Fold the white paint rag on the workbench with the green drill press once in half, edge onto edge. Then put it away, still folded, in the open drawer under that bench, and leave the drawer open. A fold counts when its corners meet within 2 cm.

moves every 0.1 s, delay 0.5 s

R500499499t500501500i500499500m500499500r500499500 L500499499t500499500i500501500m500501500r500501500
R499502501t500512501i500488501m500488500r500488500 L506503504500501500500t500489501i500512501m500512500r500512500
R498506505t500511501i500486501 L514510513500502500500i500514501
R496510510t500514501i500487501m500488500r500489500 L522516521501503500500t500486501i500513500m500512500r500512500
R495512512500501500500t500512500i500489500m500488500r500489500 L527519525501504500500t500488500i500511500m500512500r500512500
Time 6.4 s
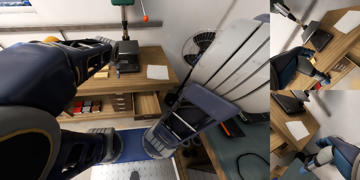C553 R593583356500600500491500600080t513490603i518589604m503590605r489590602e539521277 L476589354500600500509500400081t513510603i518411604m503411605r489410602e467521249

R495513513t500512500i500489500m500488500r500488500 L530521528500505500500t500488500i500512500m500512500r500512500
R495515515501501500500t500511500i500490500m500488500r500488500 L532522530501505500500t500489500i500512500m500512500r500512500
R494518518t500502500i500499500m500499500r500493500 L533523530501506500500t500498500i500501500m500501500r500506500
R493520520t500506499i500497499m500499499r500494500 L533523530501506499500t500494499i500502499m500501499r500506500
R492522523500501500500t500503500i500496500m500496500 L533523530501505499500t500497500i500502500m500504500
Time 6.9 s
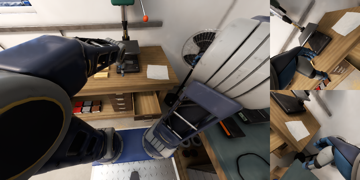C553 R592587360500600500492500600056t513505605i518572606m503575605r490575602e541521279 L485595362500600500505500400056t513495605i518428605m503426605r489425602e467520261

R491524525501502500500t500504500m500495500 L533523530501505500500t500496500i500504500m500505500
R490528528501502500500t500502500m500495500 L533523531501505500500t500497500m500505500
R489531530501502500500t500504500i500498500m500499500 L532523531501505500500t500496500i500502500m500500499
R489532533501502499500t500509499i500495499m500498500 L531522529501505500500t500492498i500504499m500501499
R488533534501502499500t500501500i500500499m500499500 L529521527501505500500t500498500i500501500m500501500
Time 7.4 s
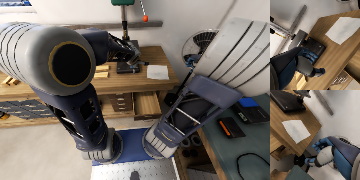C553 R588598371500600500493500600036t513516604i518563605m503565605r490562602e545523286 L503608379500600501495501400036t513485604i518437605m503435605r490438602e468523288

R488532532t500498500i500502500 L527519525501504500500t500502500i500499500m500501501
R490529530501502500500 L523516522501503499500
R491525525 L519513518501503499500
R492520521 L516511515501503500500
R495513514501501500500 L511507510
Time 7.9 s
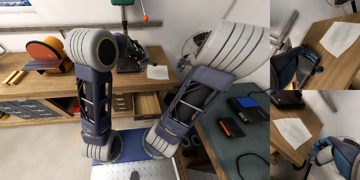C553 R582615388500600501497499600024t513522604i518558605m503561605r490561602e551528301 L520621396500600501485501401025t513478604i518442605m504439604r490439602e476534311

L504502504500501500500
R499500500
hold
hold
hold
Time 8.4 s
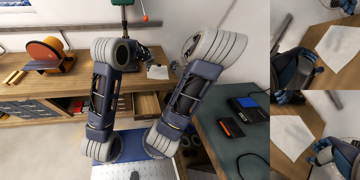C553 R578628401500600502499498600030t513518604i518561605m503560605r490561602e556535313 L530628406500600502480502402030t513482604i518440605m504439605r490439602e481543322

R500498498
R500497498 L499498498
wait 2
R499500500 L501500500
R498506508 L503506508
R497514518 L506514517
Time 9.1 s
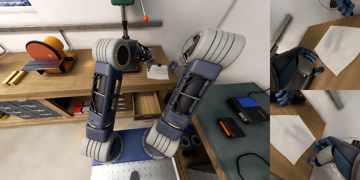C553 R578628401500600502499498600030t513518604i518561605m503560605r490561602e556535313 L530628406500600502480502402030t513482604i518440605m503439605r490439602e481543322

R496519524 L508519523
R496520526 L509520524
R496519523 L509519521
R496517518500499500500 L507517517
R498515512 L505515512
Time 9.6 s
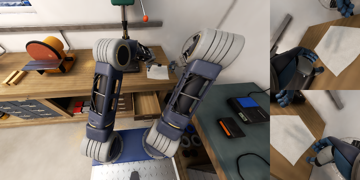C553 R577630404500600502499498600030t513518604i518561605m503560605r490561602e557537317 L531630409500600502480502402030t513482604i518440605m504439605r490439602e482547325

R499515508 L503514507
R499513504 L501513503
R499511501 L500511501
R500506499 L500507499
L499506498500499500500
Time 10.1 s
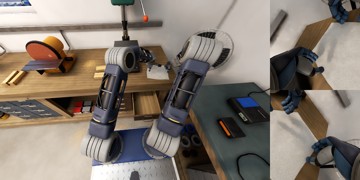C553 R575641416500600502498498600030t513518604i518561605m503560605r490561602e558547328 L536641420500600502480502402030t513482604i518440605m504439605r490439602e486559335

Lt501499501
hold
Rt500504500i500495500m500495500r500495500 Lt501496501i500504500m500505500r500505500
Lt501495500
Ri500494500r500494500 Li500504500m500505500r500505500
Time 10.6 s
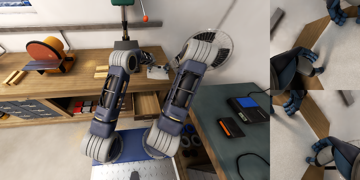C553 R575645419500600502499498600030t512518604i518561605m503560605r490561602e560549330 L536645422500600502480502402031t512483604i518440605m503440605r490439602e488562337

Ri500494500m500495500r500494500 Lt501494500i500504500m500505500r500505500
Ri500494500m500495500r500494500 Li500504500m500505500r500505500
Rt500505500i500494500m500495500r500494500 Li500504500m500505500r500505500
Rt501500500i500494500m500495500r500494500 Lt501493499i500504500m500505499r500506500
Ri500494500m500495500r500494500 Lt501492499i500504500m500505499r500505500
